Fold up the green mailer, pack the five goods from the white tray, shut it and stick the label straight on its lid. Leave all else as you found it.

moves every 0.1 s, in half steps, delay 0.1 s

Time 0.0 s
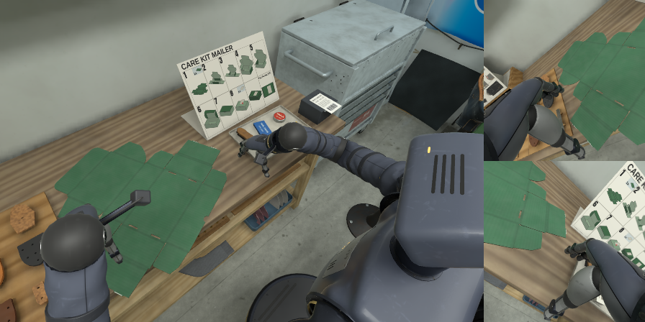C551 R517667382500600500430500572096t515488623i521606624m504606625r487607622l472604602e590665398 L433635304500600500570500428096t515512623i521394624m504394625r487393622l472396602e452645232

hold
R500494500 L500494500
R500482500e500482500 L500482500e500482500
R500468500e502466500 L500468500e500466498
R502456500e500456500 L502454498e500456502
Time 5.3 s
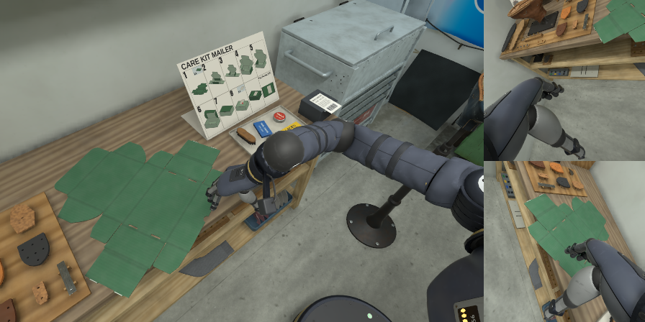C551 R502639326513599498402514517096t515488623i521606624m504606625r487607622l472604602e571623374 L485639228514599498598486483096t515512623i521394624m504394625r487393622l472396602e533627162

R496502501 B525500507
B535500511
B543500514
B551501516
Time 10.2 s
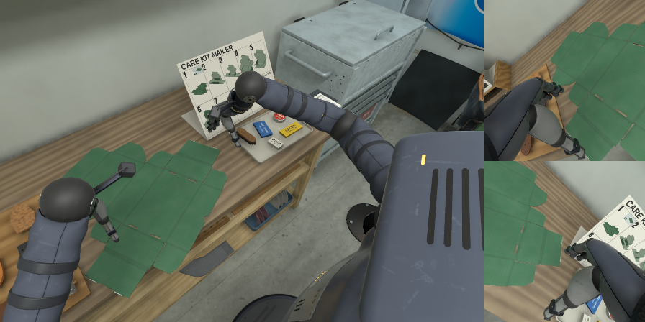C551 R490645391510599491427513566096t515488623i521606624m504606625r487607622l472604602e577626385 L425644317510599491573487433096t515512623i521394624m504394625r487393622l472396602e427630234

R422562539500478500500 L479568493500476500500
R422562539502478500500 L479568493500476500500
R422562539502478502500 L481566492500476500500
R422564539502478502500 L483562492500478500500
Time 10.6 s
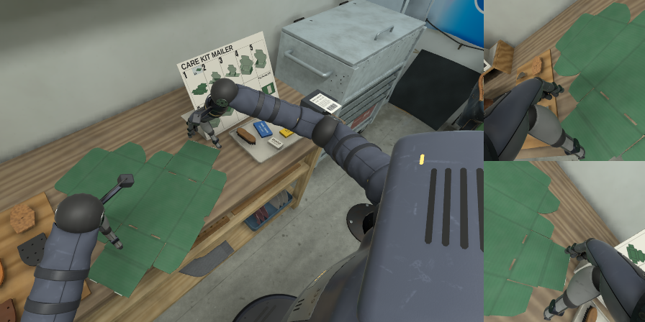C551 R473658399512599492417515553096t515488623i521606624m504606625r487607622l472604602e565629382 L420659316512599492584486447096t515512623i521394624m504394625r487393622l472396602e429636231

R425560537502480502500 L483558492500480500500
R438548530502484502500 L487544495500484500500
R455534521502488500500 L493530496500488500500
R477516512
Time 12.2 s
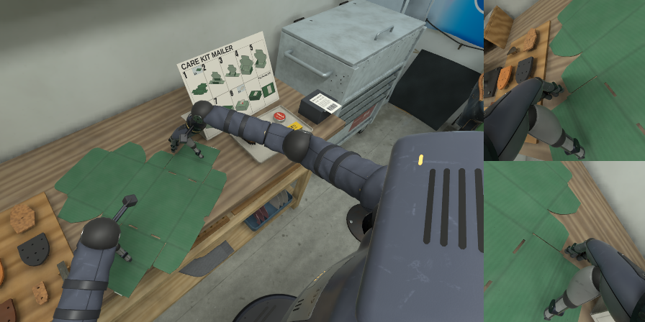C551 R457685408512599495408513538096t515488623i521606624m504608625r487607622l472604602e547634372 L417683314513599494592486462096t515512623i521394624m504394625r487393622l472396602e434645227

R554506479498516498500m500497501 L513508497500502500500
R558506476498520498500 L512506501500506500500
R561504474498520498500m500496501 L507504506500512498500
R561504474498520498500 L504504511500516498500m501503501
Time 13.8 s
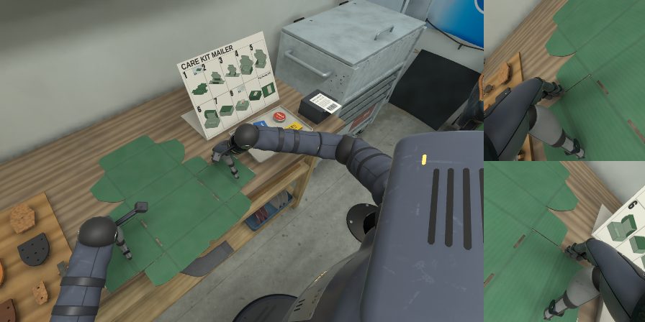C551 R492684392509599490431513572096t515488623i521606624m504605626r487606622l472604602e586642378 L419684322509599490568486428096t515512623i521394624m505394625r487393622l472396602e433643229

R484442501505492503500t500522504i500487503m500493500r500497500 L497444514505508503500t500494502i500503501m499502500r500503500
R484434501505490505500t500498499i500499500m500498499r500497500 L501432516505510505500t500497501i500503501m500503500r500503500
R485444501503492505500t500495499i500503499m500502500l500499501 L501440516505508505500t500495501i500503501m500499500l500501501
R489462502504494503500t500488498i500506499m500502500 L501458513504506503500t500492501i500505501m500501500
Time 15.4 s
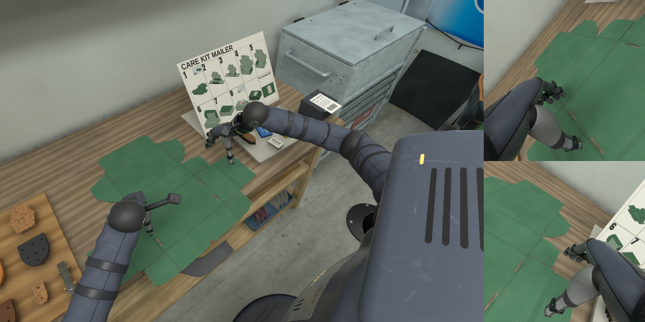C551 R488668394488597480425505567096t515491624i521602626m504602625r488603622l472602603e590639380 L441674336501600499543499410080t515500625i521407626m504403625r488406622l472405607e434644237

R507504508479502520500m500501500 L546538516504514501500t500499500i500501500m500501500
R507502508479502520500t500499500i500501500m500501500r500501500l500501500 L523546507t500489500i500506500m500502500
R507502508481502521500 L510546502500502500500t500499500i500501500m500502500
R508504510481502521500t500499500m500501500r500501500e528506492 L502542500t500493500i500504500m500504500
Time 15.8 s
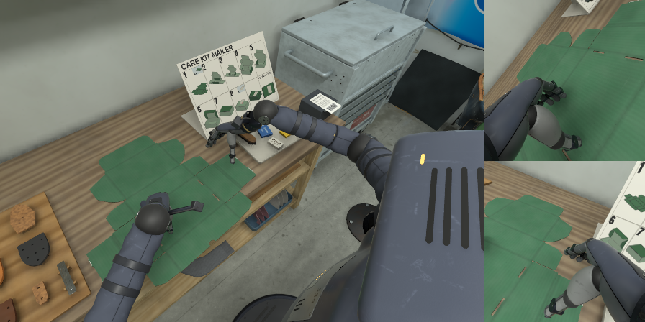C551 R489668395473590466426503567096t515490624i521603625m504604625r488604622l472603603e597642378 L452682340499600502533502406072t515496625i521410626m504407625r488408622l472407608e438649240

R507504508481504521500i500501500r500501500e526506491 L500530500502500500500t500505500i500498500m500501500
R506504509481504521500t500499500i500501500m500502500r500501500l500502499 L501528496504500503500i500498500
R504508511479502520500i500501500r500501500 L501528494510500510500t500503500
R502508511479502520500t500499500r500501500 L502528490517500518500e507518467
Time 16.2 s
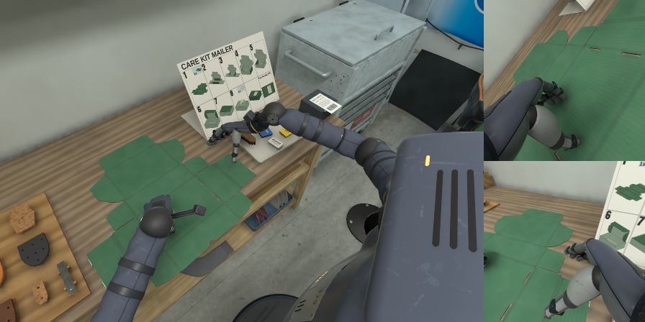C551 R490668397459579455427501568096t515489623i521604625m504605626r487605622l472603603e602643376 L452686341499600503532504405070t514496625i521411626m504410625r488408622l472407608e439651239

R502506509481502521500 L502528488522500523500t501502500
R502506509484502519500t500499500 L501530488527498526500t502502500
R501506506487502514500 L501532488529498527500
R496508507490502508500i500502499 L498536491528500524500t503502500
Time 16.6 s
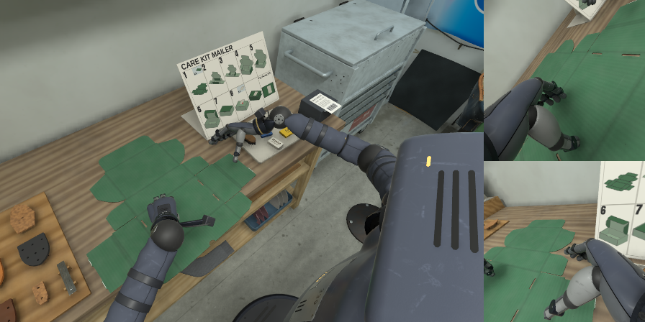C551 R491668398447565445428499569096t515488623i521604625m504606626r487606622l472604602e605647372 L453684341484597517530521407072t513497624i521410626m504409625r488408622l472407608e440654235

R484520507495500505500 L495538495522500521500
R474538505 L491540496517498516500t505503501
R469546504 L488542499512498509500t506505501
R467544503 Lt507505501
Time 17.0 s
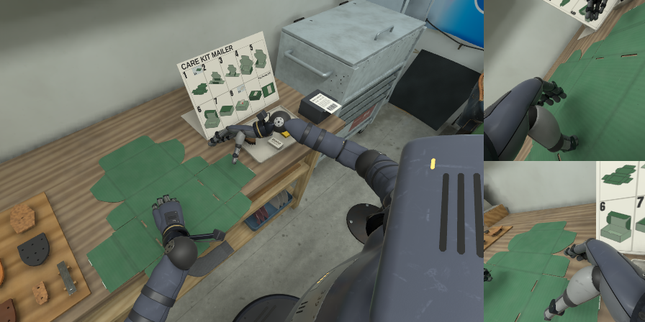C551 R490672398444560443428499569096t515488623i521602625m504606626r487607622l472604602e603651370 L455682340470591530526538411070t511495623i521410626m504409625r488408622l472407608e444658229

R465530491 Lt509506501
R466512476501500496500 Lt510507501
R471496473
R479486475503502496500 L483544503t511508501
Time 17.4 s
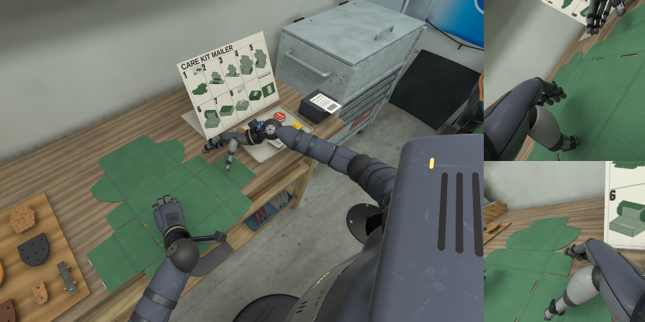C551 R483677395445560443428499569096t515488623i521602626m504606626r487606622l472604602e598654369 L455682339469590531525539411070t511494624i521410626m504409625r488408622l472407608e444659229

R492472478505502495500 Lt512508501
R502458480506500491500 Lt512509501
R499454467509498488500 Lt513509500
R490456453513500486500
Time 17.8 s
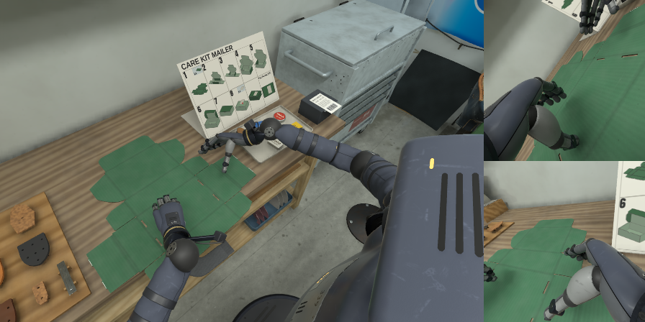C551 R483671389446565446428499570096t515488623i521602626m504606626r487606622l472604602e600651371 L455682339469590531525539411070t512495625i521410626m504409625r488408622l472407608e444658229

R474466448516500483500 Lt514510499
R461482445516498481500
R451498453518500481500 Lt514510499
R447512462521500480500 Lt514511499
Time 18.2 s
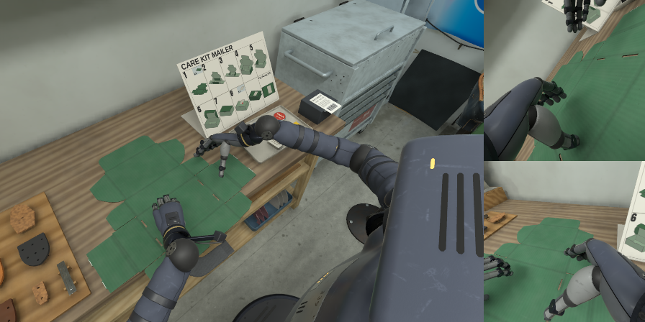C551 R479663377455576454428499569096t515488623i521602626m504606626r487606622l472604602e596648374 L455682340469590531525539411070t513495625i521410626m504409625r488408622l472407608e444658229

R450522473521500478500 Lt515511499
R456528485521500476500
R463530492521500476500 Lt515511498
R468528497521500478500
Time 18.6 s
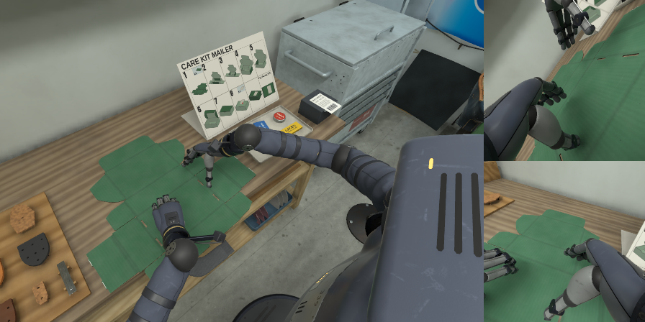C551 R470666370468589468428499570096t515488623i521602626m504606626r487606622l472604602e580649374 L454682339469590531525539411071t514495625i521410626m504409625r488408622l472407608e444658229

R476524499518498481500 Lt515512498
R481518502513498486500
R489512504508500491500
R495506505 Lt514512499
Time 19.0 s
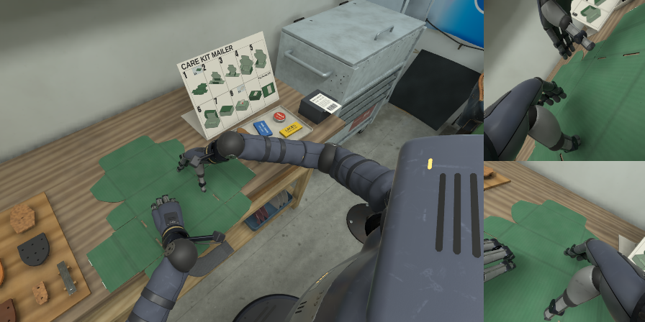C551 R466671369480596480428500569096t515488623i521602626m504606626r487606622l472604602e571647374 L454682339469590531525539411071t515496624i521410626m504409625r488408622l472407608e443658229

R503502507495500503500e515496505
R508496510490500510500
R518488512483500515500 Lt514511499
R524484513478500518500
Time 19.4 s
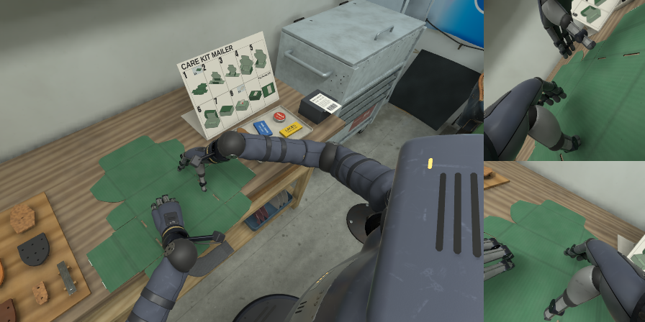C551 R467670370478595479428499569096t515488623i521602626m504606626r487606622l472604602e573647375 L454682339469590531525539411072t515496624i521410626m504409625r488408622l472407608e443658229

R525480516477500520500 Lt515510499
R525480516477500520500
R519486514482500517500 L489546504501498494500t515509499
R512492513487500512500t500504501i500501500m500496500r500496500l500497502 L489546506494498489500
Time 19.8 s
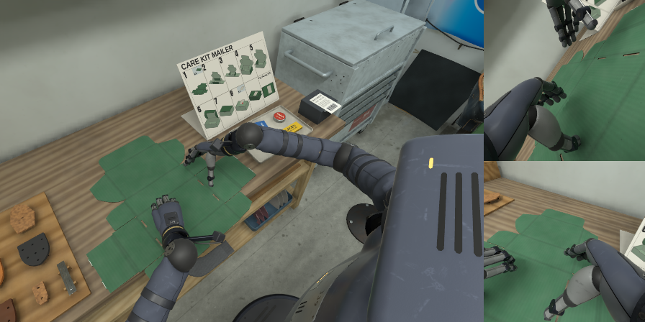C551 R474665371465586464428499570096t515488623i521602626m504606626r487606622l472604602e585648375 L454682339469590531525539411071t515496624i521410626m504409625r488408622l472407608e443658229

R503490517499496504500t500509502i500499500m500499500 L486546507487498483500
R497482526512494501500t500505501m500498500l500498501 L489544506482498478500t514508500
R494472540521490498500t500505501i500496500m500491500r500495500l500496502 L491540506479496475500
R494464548528488496500t500506500i500492500m500489500r500491500l501494503 L493538505479496475500e492486519
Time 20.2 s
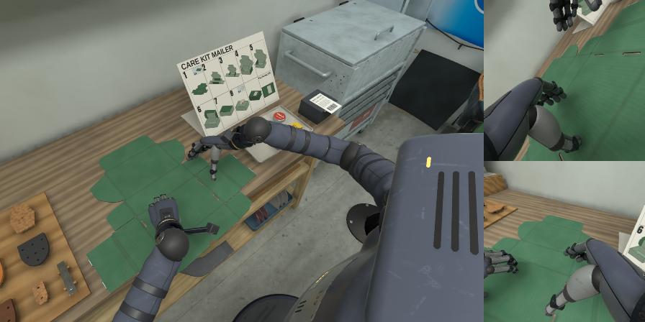C551 R475661375461584463427496568093t515494624i521600626m504604626r487603622l472601604e589646376 L453683340480596520528525407072t517496624i521410626m504409625r488408622l472407608e441654233

R497464544529488496500t501509500i500489500m500489500r500488500l501494503 L498532502483498476500t511507499
R501472533527488500500i500490500m500490500r500488500l501492503 L500526498486498481500
R513486515522488503500t500506499i500497500m500495500r500495500l500493502 L502508498492498488500t508505499
R528498496519488506500t500503500i500497500m500495500r500496500l500497501 L502490498497500495500t506504500i500499500
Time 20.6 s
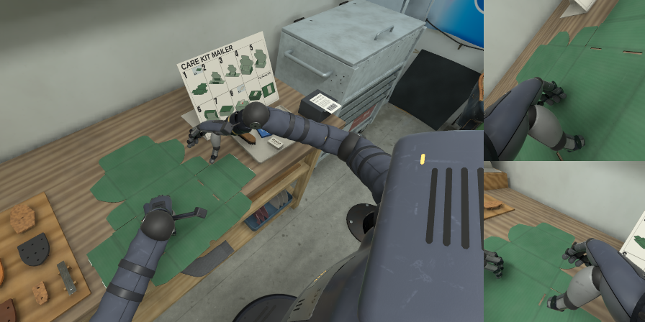C551 R475654384465591478420484558071t515503625i521589626m504590626r488589622l473594608e588640379 L452686341497600503532504405074t521499624i521410626m504409625r488408622l472407608e438650239

R547514473521486508500t500504500i500497500l500497501 L500480500502504500500t499501501
R560526456522482513500t500504500i500499500m500498500l500497501 L496482501502510500500t491497501i500499500m500499500r500499500
R571536445521480515500t500517499i500493500m500496499r500499500 L491492502502520500500t489496501
R576540442521480517500t500501500i500500499m500499500r500499500l500498500 L489500506500528500500t492497500i500499500m500498500l500499500
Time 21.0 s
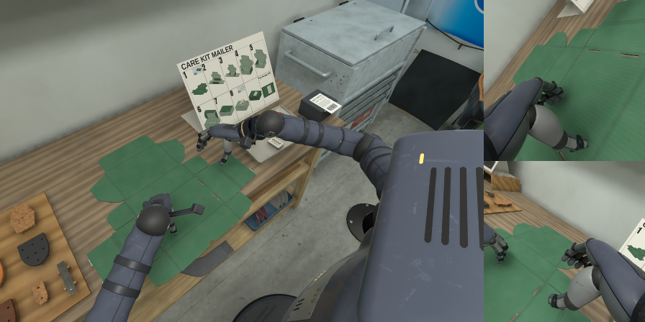C551 R484656380461591488416470546063t515508625i521586626m504585626r488586622l473588609e601641377 L452683341499600502528502404078t523502624i521409626m504409625r488408622l472407608e437648240

R576540440523480517500t500507499i500495499m500497499r500499500 L489504506500534500500m500499500r500499500
R574538438523478517500t500494500i500501500m500500501r500498500 L488504508500536498500t499500500i500498500m500498500r500498500l500499500
R576538438523478517500m500501500r500499500e591458464 L488506508500536498500m500499500
R574538442521478515500i500501500m500501500r500499500l500499500e581456464 L489504506502536500500t500502500i500498500m500498500l501499499
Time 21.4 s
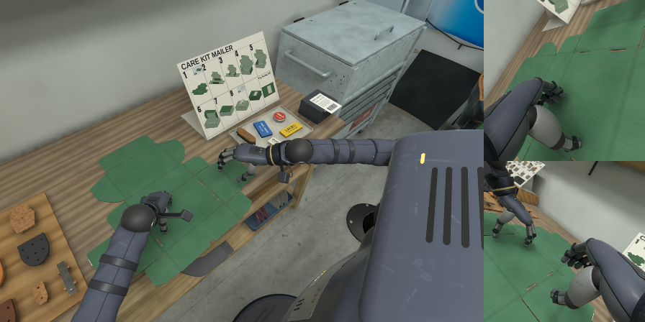C551 R500664367451587498416453526052t515515624i521582625m504582625r488585622l473586609e625637370 L449683342500600502504502400076t515499625i521408626m504407625r488407622l472406607e435645239

R559538445518480514500e560482459 L489504506502536500500m500499500r500499500
R538542447513482515500t500501500r500498500l500499500 L486504507500534500500i500498500m500498500r500498500l500497499
R515550448506480518500t500506500i500498500m500499500 L486506507500534500500m500499500
R494556452502480519500t500502500m500497500r500498500l500499500 L488504508500536500500t500502500m500499500
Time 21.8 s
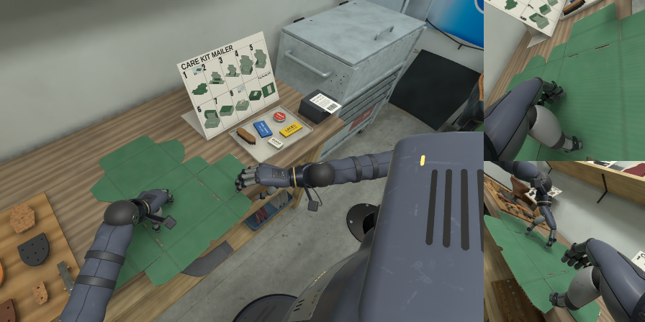C551 R513672355440580501420440505057t515511624i521583625m504583625r488583622l473585609e639633360 L447684344501600502477502403080t515501625i521406626m504406625r488405622l473407608e433642241

R478564448501478523500t500506500i500496500m500498500l500499500 L488506508500534500500m500499500
R471566443499478524500t500499500i500499500m500498500r500499500l500499500 L491510506500528500500
R474556450498482520500l500499500 L493516503500518500500l500499500
R479538463499486514500 L496524501500510500500
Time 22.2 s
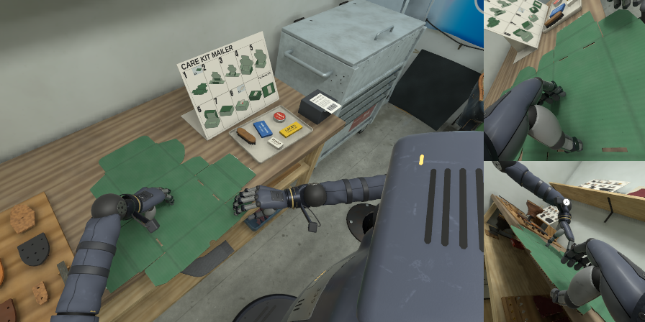C551 R509684343428569492431428492050t515516625i521579625m504581625r488581622l473584609e636649351 L444686345501600502454502411083t515503625i521405626m504404625r488404622l472404606e434641245

R490520479 L498532498t499499500
L497540495t497498500
L495542495t497496500
hold
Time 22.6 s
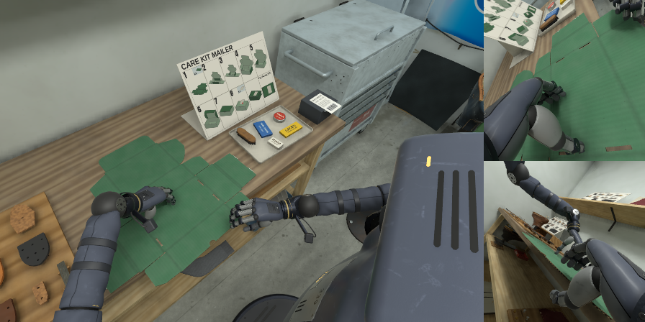C551 R507689337424564487437423489052t515514624i521580625m504580625r488581622l473583609e633655349 L445686346500600502450502413086t517506624i521405626m504405625r488404622l472403606e435641247

Lt496494501m500498501
Lt496493501
Lt495492501
Li500500499
R493504505 Lt495491501m500498501
R490504508 Lt494490502m500498502
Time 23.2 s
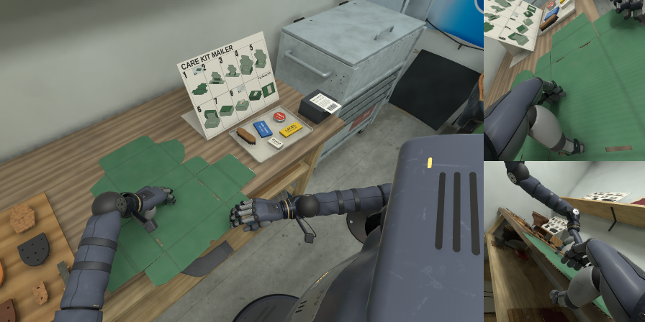C551 R507689337424564487437423489052t515513624i521580625m504580625r488581622l473583609e633655349 L445686346500600502450502413086t517506624i521405625m504405624r488404622l472403606e435641248

Li500499500m500498502
Lt494489501
Lm500497502
Lt493489501
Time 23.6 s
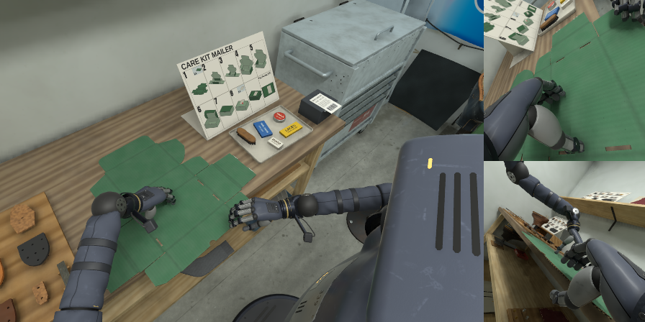C551 R506689338424564487437423489052t515513624i521580625m504580625r488581622l473583609e632655349 L444686346500600502451502413085t517505624i521404625m504404625r488404622l472403606e435641247

R493502505 Lt493488501
R474502505
R450502506 Lt492488501m500498501
R431500508498500500500
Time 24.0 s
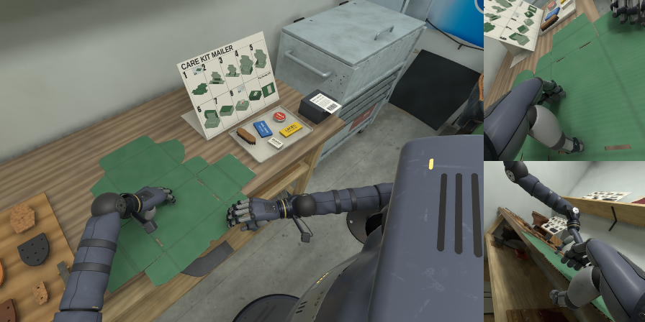C551 R503689338424564487437423489052t515513624i521580625m504580625r488581622l473583609e631656350 L444686346500600502451502413085t516504624i521404625m504404626r488404622l472403606e435641247

R423498506 Lt492487501
R442490504498502498500
R467478503499504494500 Lt492487500
R480462506501510488500t499501500
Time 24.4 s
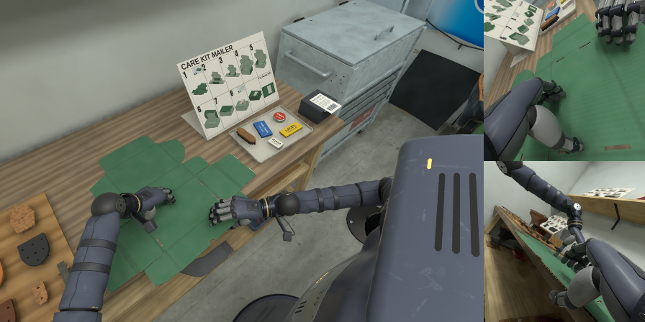C551 R491687338425565487436424490054t516512624i521580625m504580625r488581622l473583609e619661354 L444686346500600502451502413085t516504624i521404625m504404626r488404622l472403606e435641247

R482450508502516482500 Lt491486500
R477446513503520478500t499504500 Lm500499501
R469448522501524474500 L496542497
R462456533500526471500t498505500 Lt491485501
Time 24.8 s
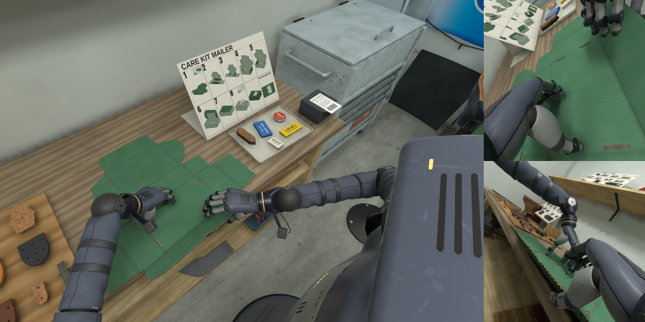C551 R487677340433575497425433498055t516510624i521580625m504580625r488581622l473583609e615657360 L444686345500600502451502413085t516504624i521404625m504403625r488404622l472403606e434641247

R457464538498524471500t498506500e427476548 Lm500500501
R452474543496524471500
R449484548496526471500t498509499 Lm501501501
R448498552496526472500 Lt491485501
